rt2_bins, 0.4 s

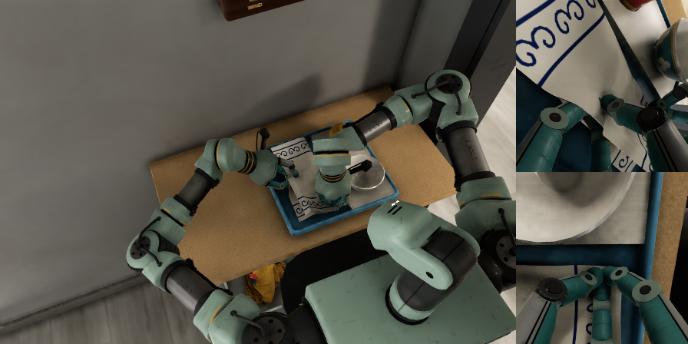R 378 -83 30, 0 -13 -99, -86 50 -7, 0, tips 0 -6 148, 5 3 149, -5 3 149. L 485 -7 42, -11 -74 -67, -10 -66 75, 0, tips 0 7 148, 6 -6 149, -6 -6 149. Base. Camera -74 246 1006, 53 -15 -84, -35 -94 -5

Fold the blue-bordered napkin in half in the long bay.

0 128 128 125 128 128 128 225 128 128 128 128 128 128 128 128 128 128 128 128 128 128 128 230 128 128 128 128 128 128 128 128 128 128 128 128
